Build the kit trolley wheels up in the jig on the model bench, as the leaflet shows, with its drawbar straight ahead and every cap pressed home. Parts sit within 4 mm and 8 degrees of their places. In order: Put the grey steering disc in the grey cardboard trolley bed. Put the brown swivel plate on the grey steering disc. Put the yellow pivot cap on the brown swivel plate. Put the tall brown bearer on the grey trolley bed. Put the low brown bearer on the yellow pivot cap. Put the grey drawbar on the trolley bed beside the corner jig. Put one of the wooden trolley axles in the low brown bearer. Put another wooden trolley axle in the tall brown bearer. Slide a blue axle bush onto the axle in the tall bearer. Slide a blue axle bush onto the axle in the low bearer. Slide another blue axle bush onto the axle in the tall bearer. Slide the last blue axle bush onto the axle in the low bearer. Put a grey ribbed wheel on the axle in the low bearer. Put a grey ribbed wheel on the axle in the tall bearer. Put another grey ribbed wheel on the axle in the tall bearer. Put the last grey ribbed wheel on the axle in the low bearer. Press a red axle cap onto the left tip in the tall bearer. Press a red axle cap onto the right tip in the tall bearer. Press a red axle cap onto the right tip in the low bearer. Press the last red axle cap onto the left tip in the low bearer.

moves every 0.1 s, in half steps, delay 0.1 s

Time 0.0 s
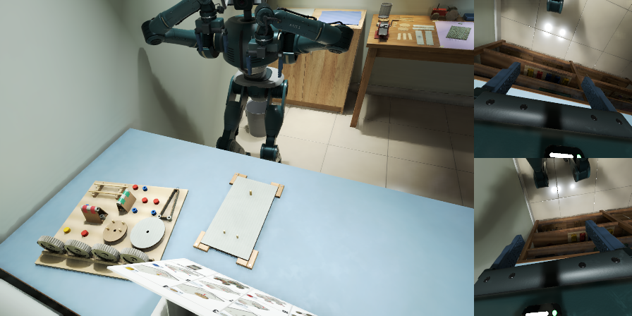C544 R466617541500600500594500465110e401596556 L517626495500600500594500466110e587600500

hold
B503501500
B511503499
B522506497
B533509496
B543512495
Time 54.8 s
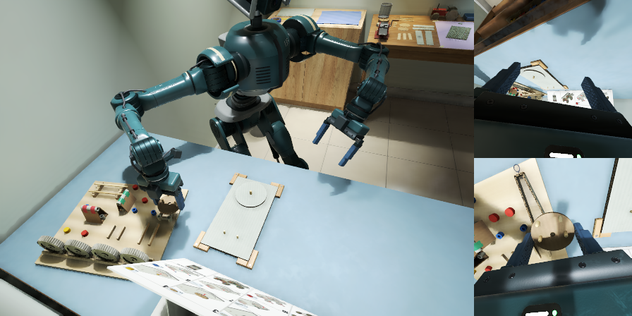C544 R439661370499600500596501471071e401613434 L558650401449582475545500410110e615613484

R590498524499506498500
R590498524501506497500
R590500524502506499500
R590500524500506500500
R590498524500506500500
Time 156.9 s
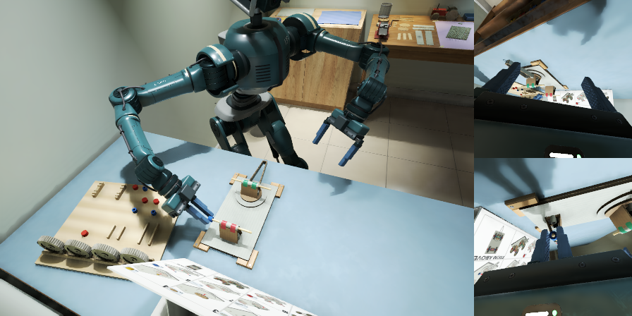C544 R466664356565570470542500591014e399612439 L558650401449582475545500410110e615613484

R509500495
R509498495
R511498494
R511500494
R511502494
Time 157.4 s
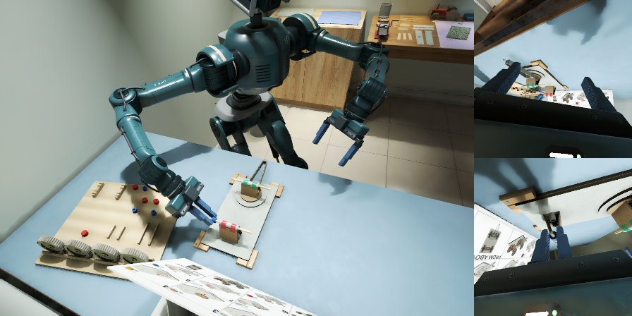C544 R469664354565570470542500591014e400611437 L558650401449582475545500410110e615613484

R510502497501500502500
R508500498
R506498498
hold
hold
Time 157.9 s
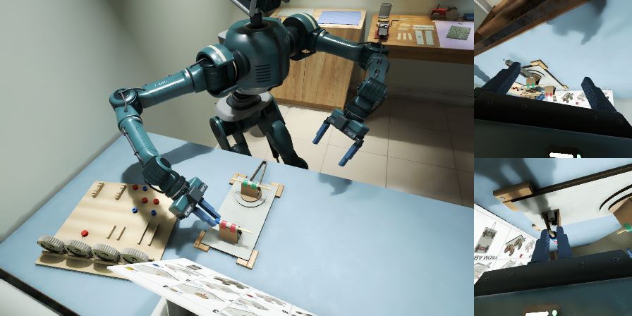C544 R471664353564571470542500591014e401611435 L558650401449582475545500410110e615613484

hold
R500500500500500500515
R500500500500500500512
hold
hold
hold
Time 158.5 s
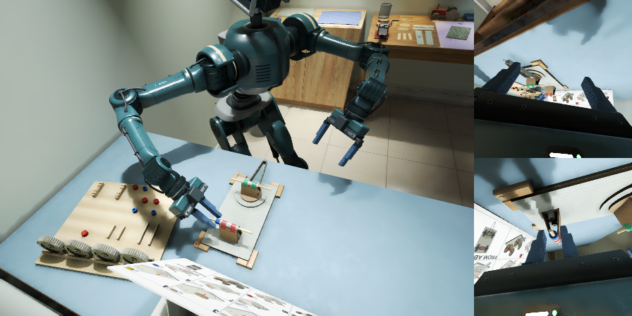C544 R471664353564571470542500591026e401611435 L558650401449582475545500410110e615613484

hold
R490488503
R480476509
R467466515501498504505
R456466519505498509500
R449476518508498518500
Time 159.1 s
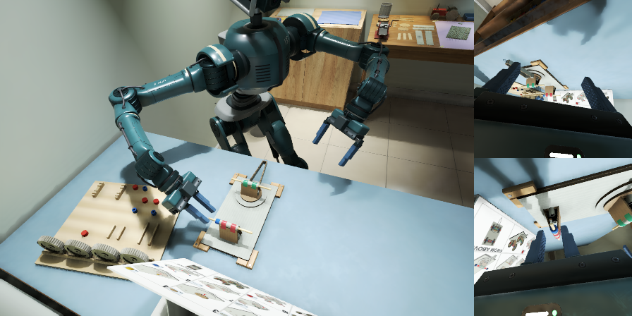C544 R464657356562573472541501591031e398611440 L558650401449582475545500410110e615613484

R447488519511498528497
R447494519514496531500
R443494518514496531500
R442496516514498531500
R445496518514498531500
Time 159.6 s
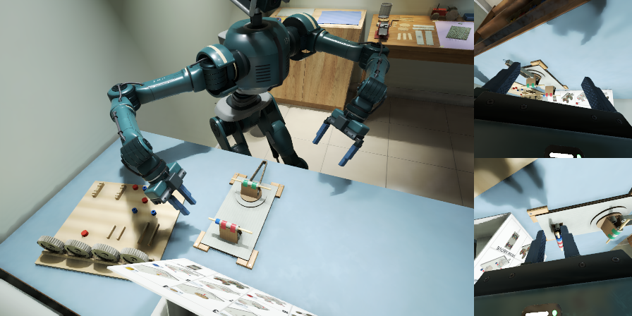C544 R449655361541590482539501592028e398609440 L558650401449582475545500410110e615613484

R445494518515496533500e505500490
R443492518515496533500
R443492518512498532500
R445494518512498532500
R449502517512496532500
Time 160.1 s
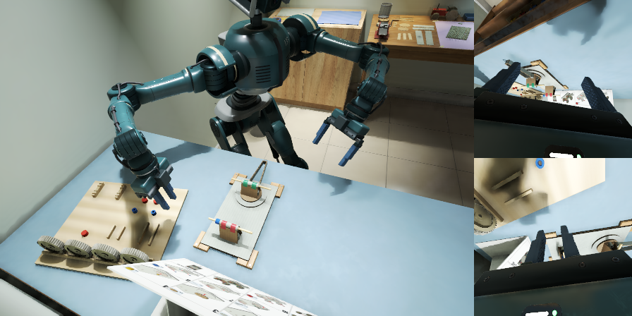C544 R434653366513599494536501593028e399608438 L558650401449582475545500410110e615613484

R452508515512496532500
R454512515512498532500
R456514514513498534500
R456516512513498534500
R458514512510498532500
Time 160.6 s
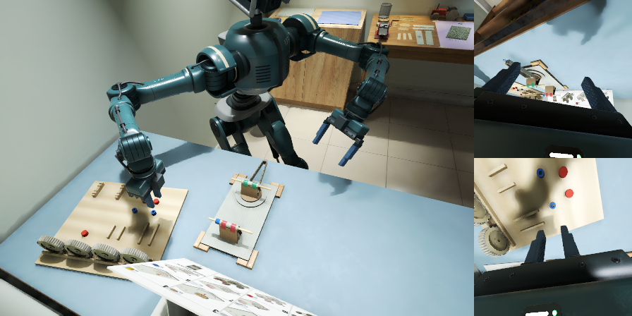C544 R422656370484599505534500594028e401606435 L558650401449582475545500410110e615613484

R456514514510498532500
R456512514510498532500
R456512514512498532500
R458512513512498532500
R458512512511498534500
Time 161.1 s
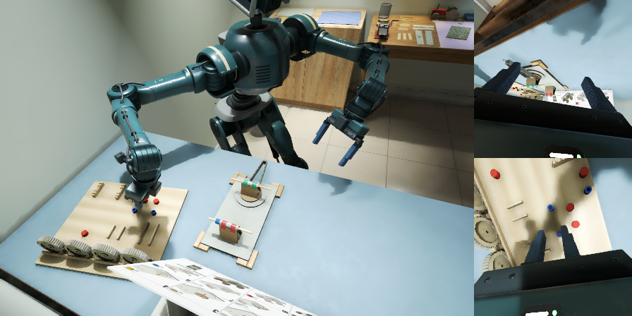C544 R411660373456589514532500595028e402606433 L558650401449582475545500410110e615613484

R458510512511498534500
R458510512510498532500
R462516512511498528500
R471528509509498520500
R479540507504498511500
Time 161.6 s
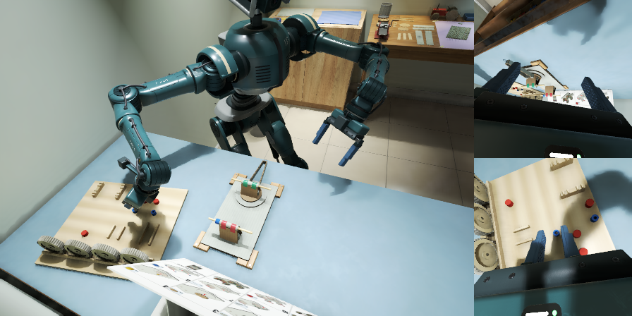C544 R400664376434573521530500595028e404606430 L558650401449582475545500410110e615613484

R487540504
R495532504501500502500
R500518500
R500508500
hold
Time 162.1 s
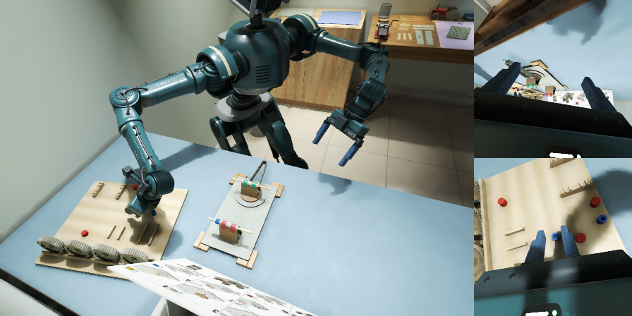C544 R399671377432571521530500595028e405606428 L558650401449582475545500410110e615613484

hold
hold
R500502500
R500504500500500500503
R500508500
R498512501500500500494
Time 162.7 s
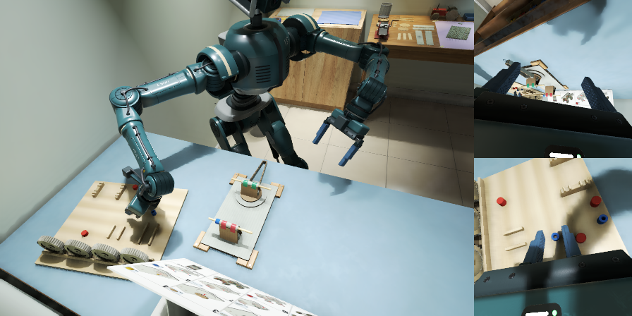C544 R399672377433571521530500595031e405606428 L558650401449582475545500410110e615613484

R499512503
R499512503498500501495
R501510502
R500508500500500500500
R500504500
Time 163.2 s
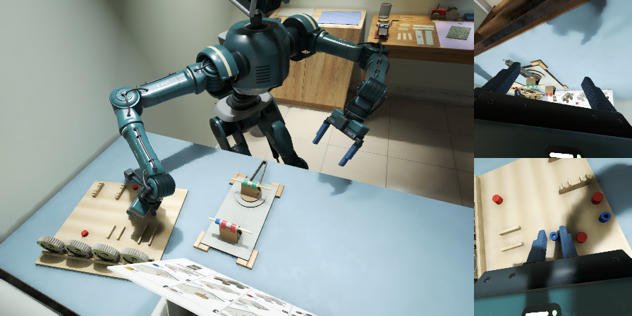C544 R398675377432571521530500595024e405607428 L558650401449582475545500410110e615613484

hold
hold
R500500500500500500492
hold
R500500500500500500492
hold
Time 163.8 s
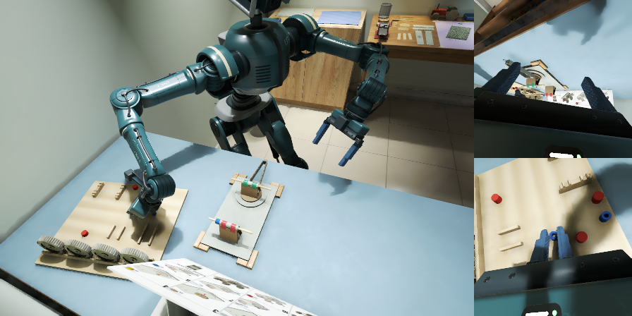C544 R398675377432571521530500595014e405607428 L558650401449582475545500410110e615613484

R500500500500500500494
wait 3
R501482502
R505466503499500498500
R514456504498502492500
R525456507496502487500
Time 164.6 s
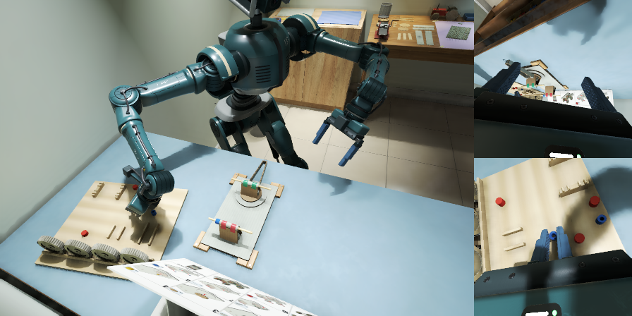C544 R400669378434572521530500595014e404605430 L558650401449582475545500410110e615613484

R539468511493502479500e485500526
R550482511489502472500
R554488512487504466500
R554488512488504464500
R554488512489504466500
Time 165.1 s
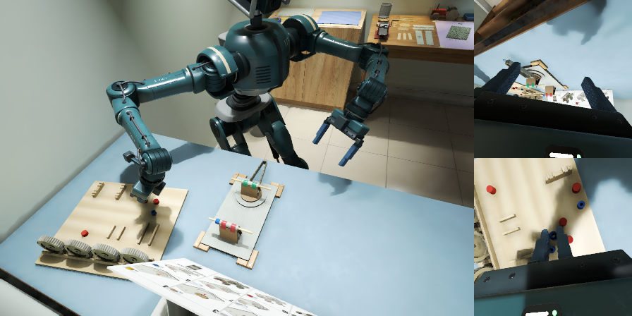C544 R412663381455588514532501595014e400605437 L558650401449582475545500410110e615613484

R554486510489504466500
R556486511488504464500e487508531
R556486511489502466500
R554486512487502466500
R554486510487504466500
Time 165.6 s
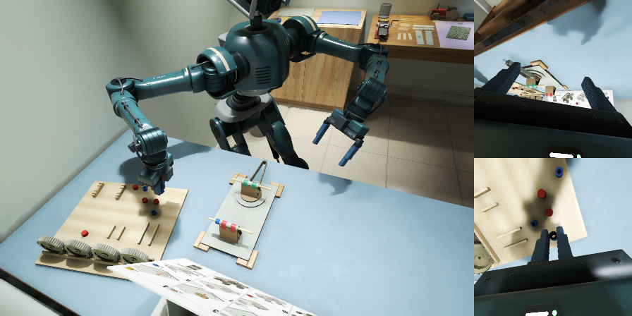C544 R427659384485599505535501594014e396606446 L558650401449582475545500410110e615614484

R554486510489504466500
R556488511488502464500e490518533
R559496515486502464500
R560504516485502467500
R558508517485502467500
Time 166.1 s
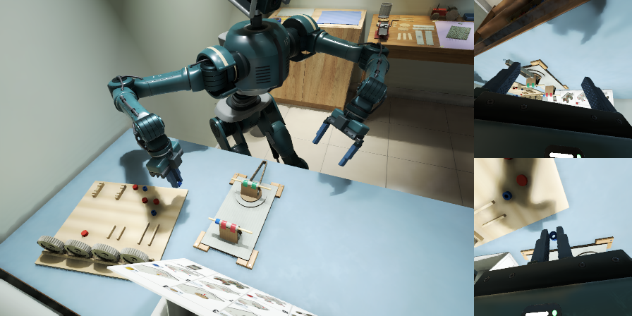C544 R442658387516599493538501593014e394609455 L558650401449582475545500410110e615613484

R560508516487502466500
R558506517487502466500e495526544
R558506517485502467500
R560506516485502465500
R559506519485502467500
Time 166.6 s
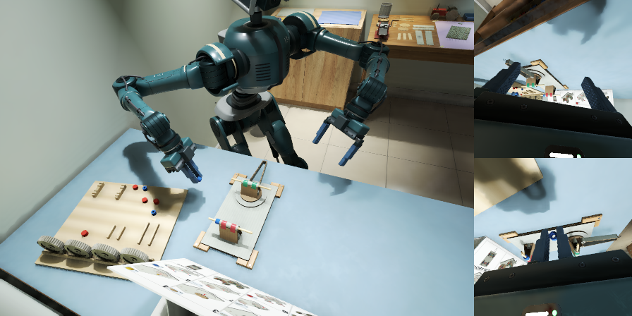C544 R458660392544587480540500592014e393615466 L558650401449582475544500410110e615612484

R558502517485502467500e503534541
R558504517487502466500
R556508511490502474500
R551512502493502483500
R543514497
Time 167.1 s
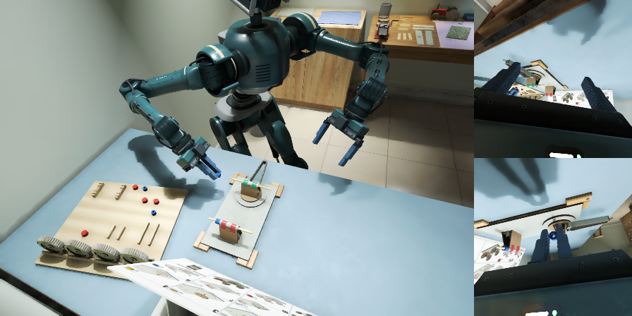C544 R473661395564571471542500591014e393621472 L558650401449582475545500411110e615613484

R530512495
R516508497
hold
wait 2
R502502499
R506504498500498500500
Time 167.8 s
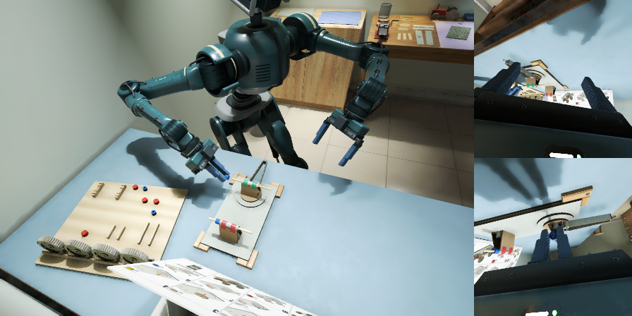C544 R477663394564571470542500591014e393621468 L558650401449582475545500410110e615613484

R508506499e500508494
R506506500
hold
R500500500
hold
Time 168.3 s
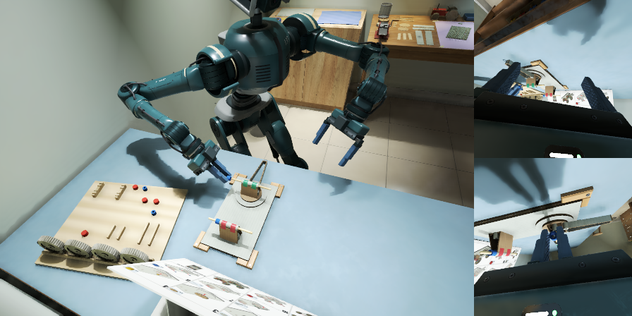C544 R478664394564571471541500591014e393622467 L558650401449582475545500410110e615613484

hold
R502500499
R504500499
R508500498
R509498495
R511498494
R511500494
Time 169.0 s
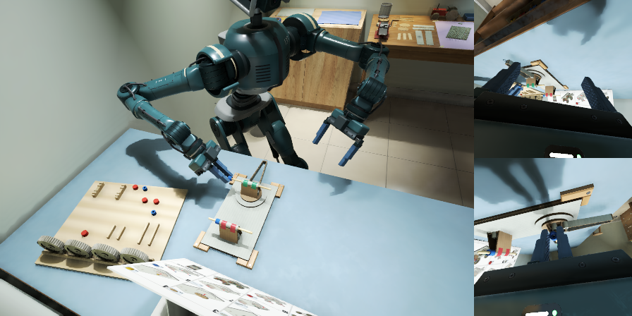C544 R480664393564571471541500591014e393621464 L558650401449582475545500410110e615613484

R511500496
R509500495
R511500494
R511500494
R511500494
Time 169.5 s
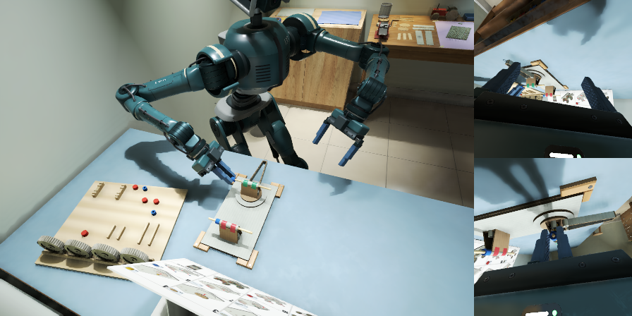C544 R483664392564571471541500591014e394620460 L558650401449582475545500410110e615613484

R509500495
R509500495
R511500496
R511500496
R511500494
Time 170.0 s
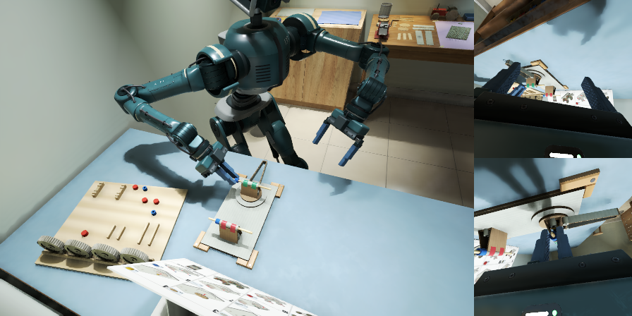C544 R485664391564571471541500591014e394620457 L558650401449582475545500410110e615613484

R509500495
R508500498
R506500498
hold
hold
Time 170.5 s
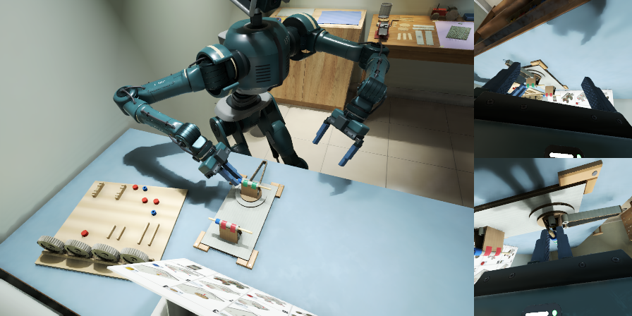C544 R487664390564571471541500591014e395619454 L558650401449582475545500410110e615613484

R500500500499500498514
R500500500499500498512
hold
hold
hold
